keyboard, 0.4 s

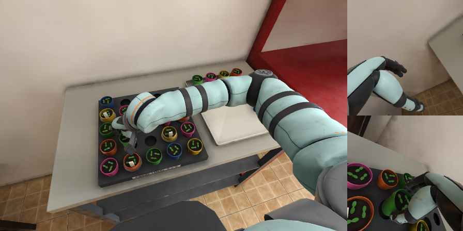R -142 462 265, 0 100 0, -87 0 49, 43, tips 12 9 104, 17 64 105, 4 65 106. L -453 289 191, 0 100 0, 54 0 -84, 68, tips 13 1 105, 18 -80 106, 3 -80 106. Base. Head -18 48. Camera 551, 2 79 61, 100 -3 0

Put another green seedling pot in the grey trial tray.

R> f24 x15
